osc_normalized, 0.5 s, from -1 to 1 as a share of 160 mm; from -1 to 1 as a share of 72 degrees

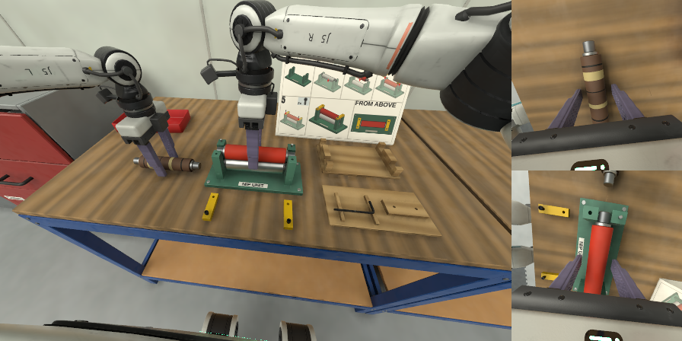R 494 44 82, 0 0 -100, 100 -2 0, 66. L 499 312 19, 0 0 -100, 100 -1 0, 66. Base. Head 6 46. Camera 150 8 375, 69 7 -72, 10 -100 0

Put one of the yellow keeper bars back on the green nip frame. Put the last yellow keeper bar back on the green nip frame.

[-0.009, -0.005, 0.215, 0.000, 0.000, 0.000, -0.04, 0.000, 0.000, 0.000, 0.000, 0.000, 0.000, -0.04, 0.000, 0.000, 0.000, 0.000, 0.000]
